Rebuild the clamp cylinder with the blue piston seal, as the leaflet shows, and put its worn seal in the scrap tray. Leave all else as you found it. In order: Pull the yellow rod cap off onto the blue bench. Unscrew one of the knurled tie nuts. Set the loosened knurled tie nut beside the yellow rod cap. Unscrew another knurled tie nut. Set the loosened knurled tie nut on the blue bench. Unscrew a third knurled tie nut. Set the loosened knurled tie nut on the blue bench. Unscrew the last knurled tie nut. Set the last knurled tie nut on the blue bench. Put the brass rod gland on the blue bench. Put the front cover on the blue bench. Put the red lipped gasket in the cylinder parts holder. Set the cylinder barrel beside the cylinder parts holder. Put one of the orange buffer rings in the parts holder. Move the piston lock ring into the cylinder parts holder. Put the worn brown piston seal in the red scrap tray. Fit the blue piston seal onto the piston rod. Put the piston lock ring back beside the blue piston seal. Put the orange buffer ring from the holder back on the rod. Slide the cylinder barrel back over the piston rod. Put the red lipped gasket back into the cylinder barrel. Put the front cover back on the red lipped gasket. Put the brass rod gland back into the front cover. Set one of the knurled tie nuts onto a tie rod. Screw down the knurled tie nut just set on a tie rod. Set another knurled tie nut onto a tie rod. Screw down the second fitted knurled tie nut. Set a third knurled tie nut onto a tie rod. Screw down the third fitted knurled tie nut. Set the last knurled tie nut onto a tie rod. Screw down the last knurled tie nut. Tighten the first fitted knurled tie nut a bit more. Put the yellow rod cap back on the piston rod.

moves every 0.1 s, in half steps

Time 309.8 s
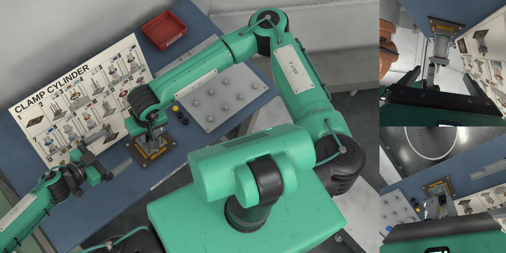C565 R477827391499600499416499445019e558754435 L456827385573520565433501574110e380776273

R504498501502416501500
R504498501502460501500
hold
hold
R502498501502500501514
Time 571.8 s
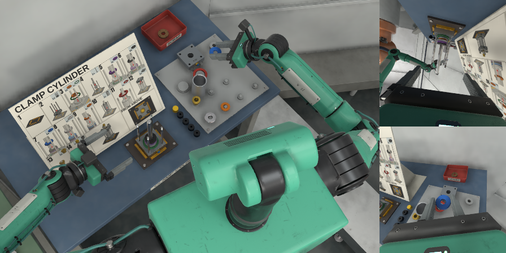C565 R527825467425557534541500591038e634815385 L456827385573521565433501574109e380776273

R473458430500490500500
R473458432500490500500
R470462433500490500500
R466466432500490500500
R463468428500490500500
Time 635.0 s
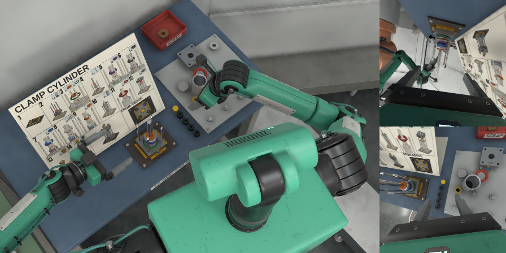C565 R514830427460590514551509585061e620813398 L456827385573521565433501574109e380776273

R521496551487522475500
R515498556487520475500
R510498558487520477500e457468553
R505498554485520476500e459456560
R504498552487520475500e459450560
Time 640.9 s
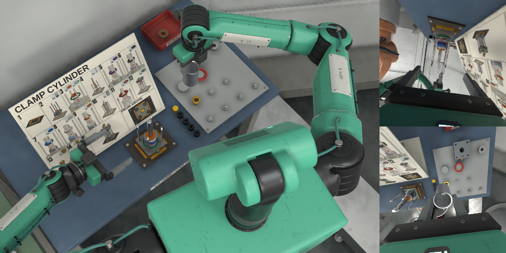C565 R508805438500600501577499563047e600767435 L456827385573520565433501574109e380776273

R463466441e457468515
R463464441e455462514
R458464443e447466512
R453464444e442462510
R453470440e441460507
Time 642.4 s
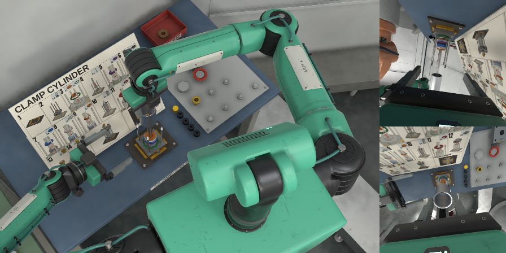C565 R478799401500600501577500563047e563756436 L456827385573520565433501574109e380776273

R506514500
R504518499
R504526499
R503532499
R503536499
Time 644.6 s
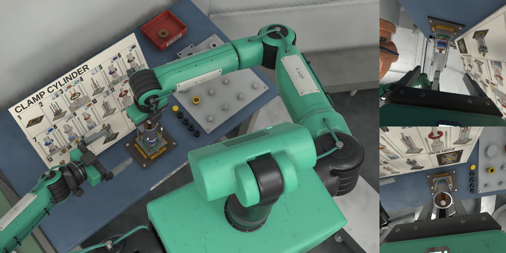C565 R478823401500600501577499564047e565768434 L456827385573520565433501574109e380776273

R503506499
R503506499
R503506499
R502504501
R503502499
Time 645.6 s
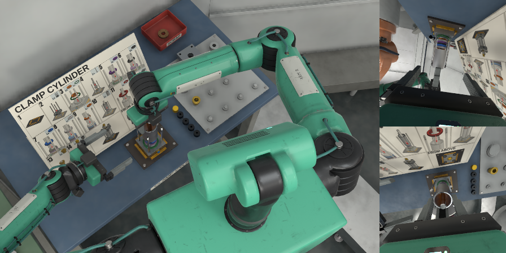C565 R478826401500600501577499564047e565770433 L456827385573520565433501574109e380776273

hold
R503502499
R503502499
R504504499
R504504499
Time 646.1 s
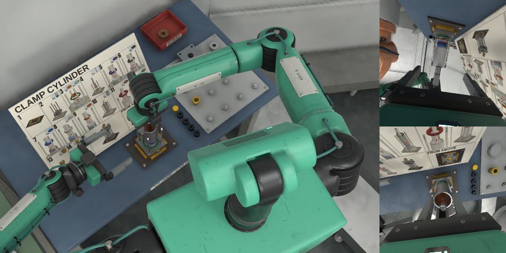C565 R478827401500600501577499563047e565771433 L456827385573520565433501574109e380776273

R504504499
R503502499
R503502497
R503502497
R503502497
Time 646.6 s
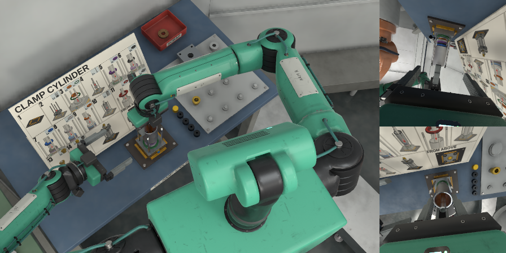C565 R478829401500600501577499564047e565772433 L456827385573520565433501574109e380776273

R503502499
R503502499
hold
R504500499
R502500501
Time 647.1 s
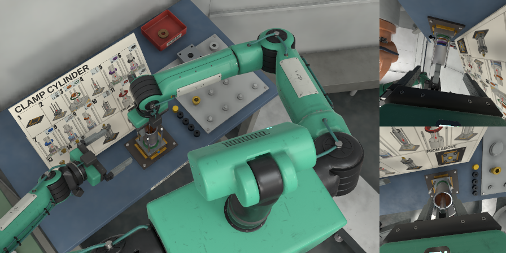C565 R479830401500600501577499564047e566772433 L456827385573520565433501574109e380776273

R502502501
R500502500
R503502499
R504502499
R504502499
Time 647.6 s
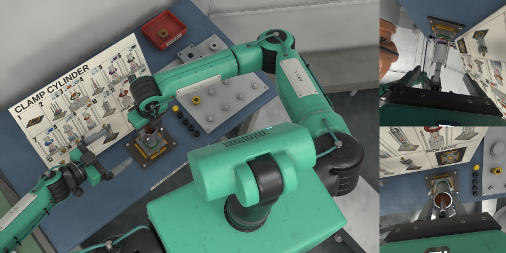C565 R478831401500600501577499564047e566772433 L456827385573520565433501574109e380776273

R504502499
R503502499
R503502499
R503502499
R503502499
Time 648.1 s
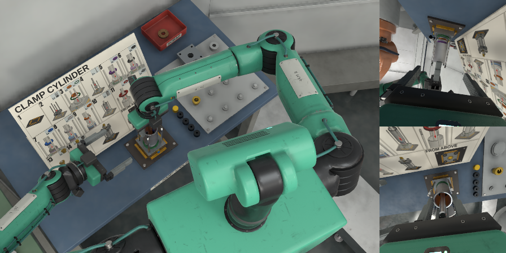C565 R479832401500600501577499564047e566773432 L456827385573520565433501574109e380776273

R501502498
hold
hold
hold
hold
R503502499
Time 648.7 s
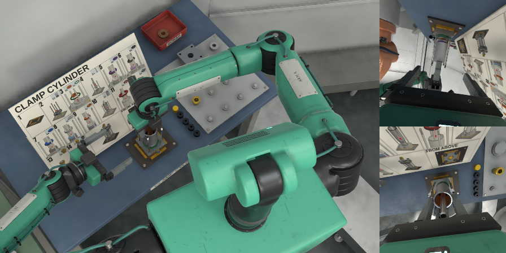C565 R478832401500600501577499564047e565773432 L456827385573520565433501574109e380776273

R503506499
R503506499
R503504499
R504502499
hold
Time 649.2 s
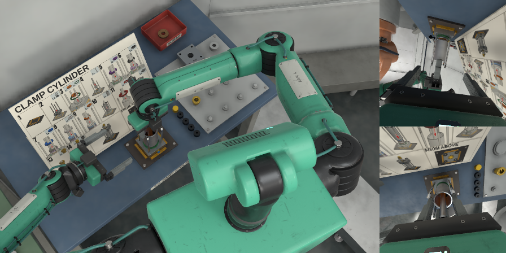C565 R478834401500600501577499564047e566774432 L456827385573520565433501574109e380776273

R503500499
R503500499
R503500499
R502500501
R502502501
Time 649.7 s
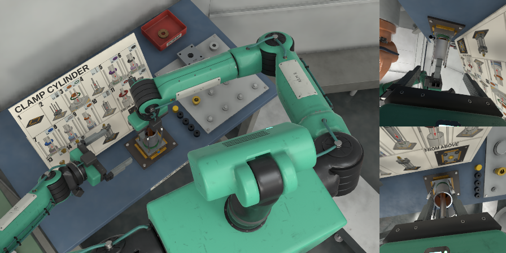C565 R478835401500600501577499564047e566774432 L456827385573520565433501574109e380776273

R503502499
R503502499
hold
R504500499
hold
R502500501
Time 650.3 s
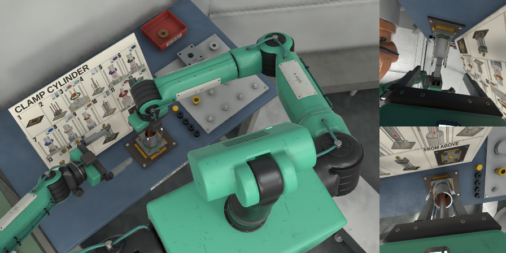C565 R479836401500600501577499564047e566775432 L456827385573520565433501574109e380776273

R502500501
R503500499
R503500499
R503502499
hold
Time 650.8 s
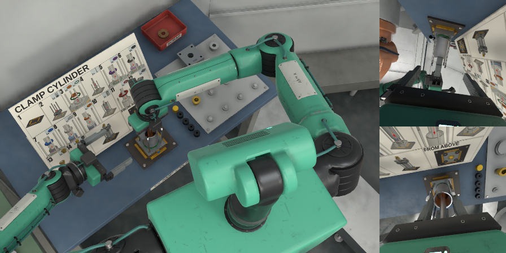C565 R478836401500600501577499564047e566775432 L456827385573520565433501574109e380776273

R504500499
hold
R503500499
hold
R502500501
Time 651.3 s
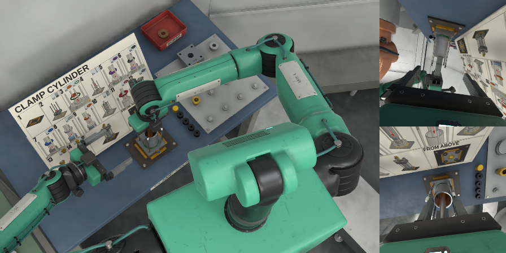C565 R478837401500600501577499564047e566776431 L456827385573520565433501574109e380776273

R504500499
R504502499
hold
R502500501
R502500501
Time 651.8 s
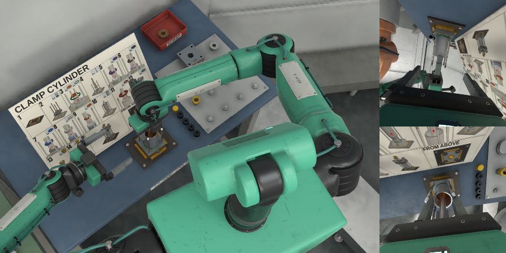C565 R478837401500600501577500564047e566776431 L456827385573520565433501574109e380776273

R503502499
hold
R503504499
hold
R503498499
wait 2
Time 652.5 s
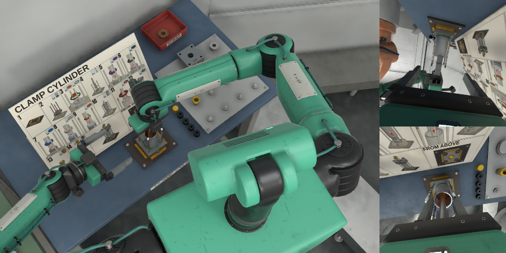C565 R478837401500600501577500564047e566776431 L456827385573520565433501574109e380776273

hold
hold
hold
R503498499500500500515
R503498499500500500513
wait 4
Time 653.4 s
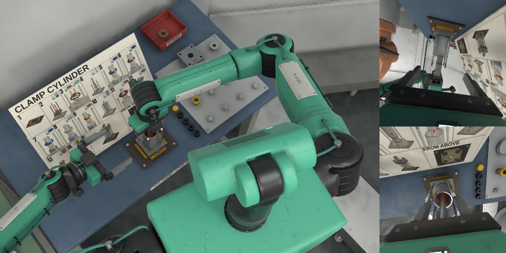C565 R478837401500600501577499563060e566776431 L456827385573520565433501574109e380776273

R504488499
R505476497
R505458497
R505444497
R503430499
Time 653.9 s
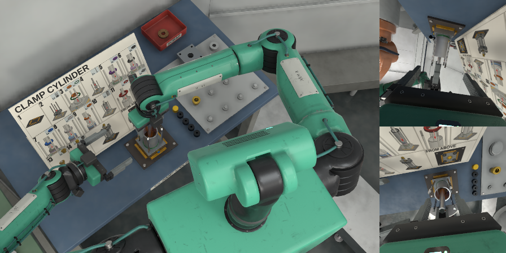C565 R479828400500600501577499564060e566772433 L456827385573520565433501574109e380776273

R502422501
R504420506
R512430515500500500505
R526460536
R540488558
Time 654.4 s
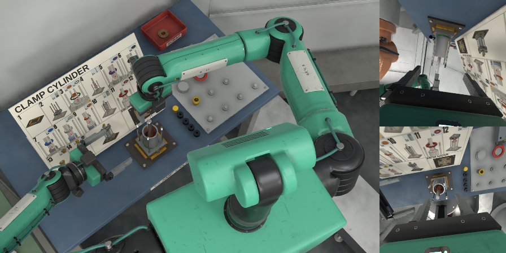C565 R482812406500600501577499564065e568763436 L456827385573520565433501574109e380776273

R545504568500500500497
R544506570
R543508567
R542508563
R543514559
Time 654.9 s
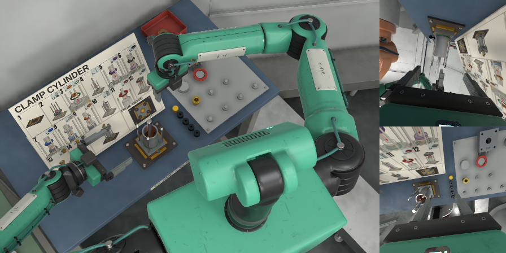C565 R493814424500600501577500564062e584762437 L456827385573520565433501574109e380776273

R543520559
R541530558
R537536559
R535540558
R535540558
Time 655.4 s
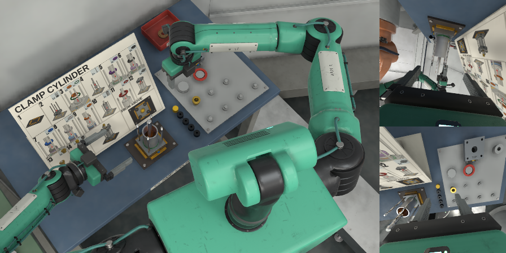C565 R502824440500600501577499564062e595764436 L456827385573521565433501574109e380776273

R536540556
R536540555
R537540553
R537542553
R533540551
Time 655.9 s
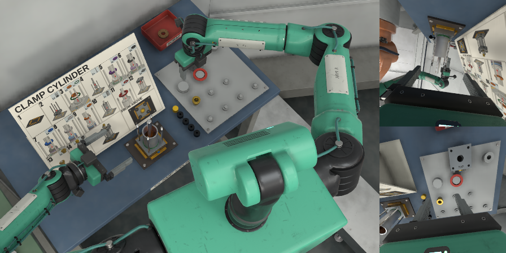C565 R511835455500600501577500564062e601767434 L456827385573521565433501574109e380776273

R533542553
R533546551
R533552545
R523552527
R510550508
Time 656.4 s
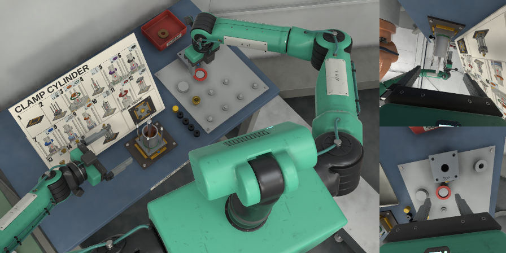C565 R518848466500600501577500564062e603772433 L456827385573521565433501574109e380776273

R502540501
R501528498
R503512499
hold
hold
hold
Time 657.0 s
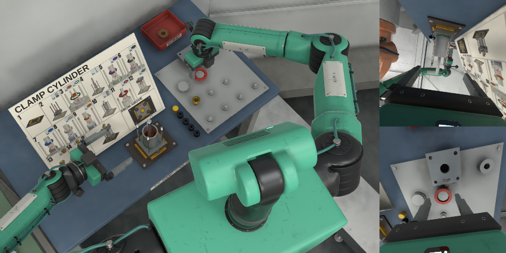C565 R518854466500600501577499564062e602774432 L456827385573521565433501574109e380776273

hold
hold
R500498500
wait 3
R501498496
R501500496
R503504499
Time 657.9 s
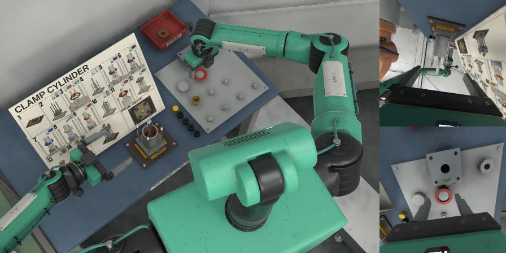C565 R518854466500600501577499564062e602774432 L456827385573521565433501574109e380776273

R503506499
R501508498
R501510498
R503510499
R504508499
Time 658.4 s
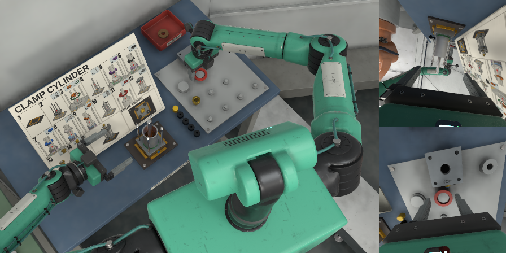C565 R518856466500600501577499564062e602776432 L456827385573521565433501574109e380776273

R504508499
R503508499
hold
R501500498
hold
hold
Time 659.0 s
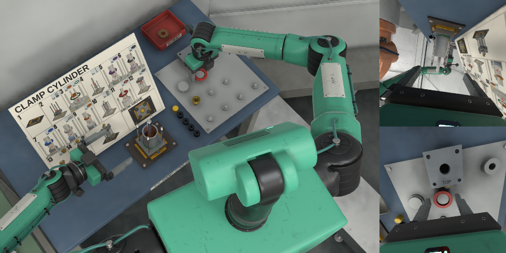C565 R519858466500600501577499564062e602776431 L456827385573521565433501574109e380776273

R501500498
hold
hold
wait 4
R503500499500500500497
hold
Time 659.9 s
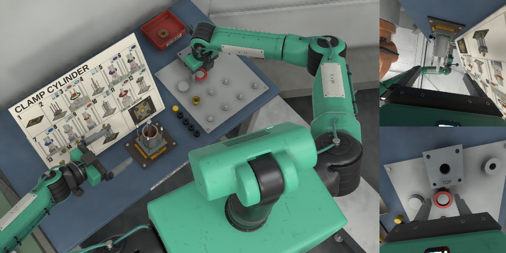C565 R519859466500600501577499564059e601777431 L456827385573521565433501574109e380776273

R501498496500500500497
hold
R501498498499500502497
Re495494503
R503498499500500500497
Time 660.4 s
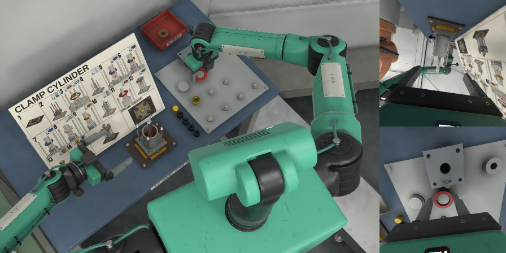C565 R518858466499600501577500564050e602776432 L456827385573521565433501574109e380776273

hold
R501500498500500500497
hold
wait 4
R501488496
R501474496
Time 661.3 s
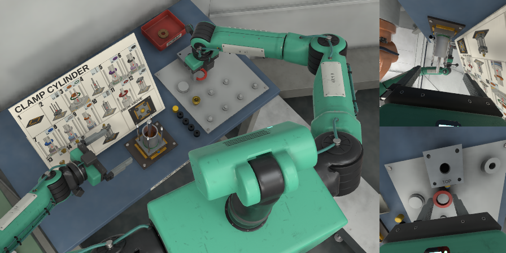C565 R519857466500600501577500564050e602775432 L456827385573521565433501574109e380776273

R501456496
R501444496
R497434490
R492430480500498500500
R488440473498488499500
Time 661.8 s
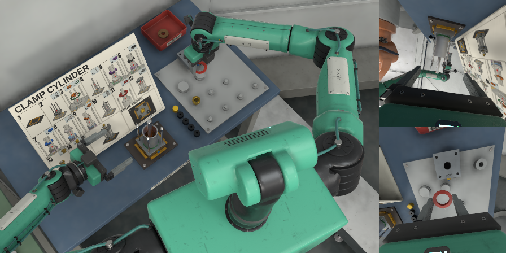C565 R517842463499600501576500565050e604769433 L456827385573521565433501574109e380776273

R486454468498474499500
R479462461500466500500
R476462454500462500500
R472462446500462500500
R471460442500462500500
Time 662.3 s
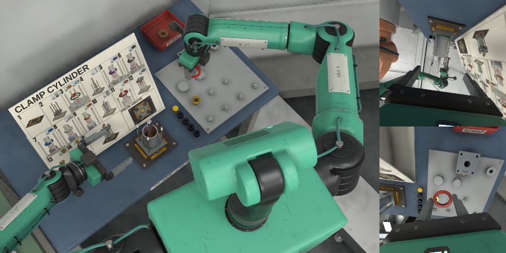C565 R511832451499600501552500585050e603765435 L456827385573521565433501574109e380776273

R468462438500462500500
R467462440500462500500
R467462442500462500500
R469462443498462499500
R471464442498462499500
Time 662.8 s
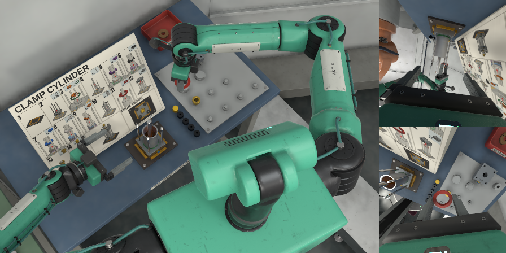C565 R502822436499600500519500598050e596762437 L456827385573520565433501574109e380776273

R471466442500462500500
R472468440500460500500
R469470441500462500500
R469472447500462500500
R469476449499462502500
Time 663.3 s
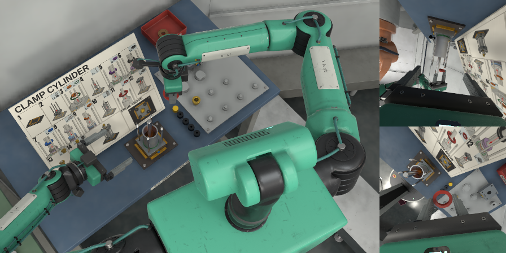C565 R493814421499600501484499599050e586759438 L456827385573520565433501574109e380776273

R464480445497464501500
R460486442500464500500e443490500
R463490441500462500500e441488499
R465492442500460500500e446494497
R466494444500462500500
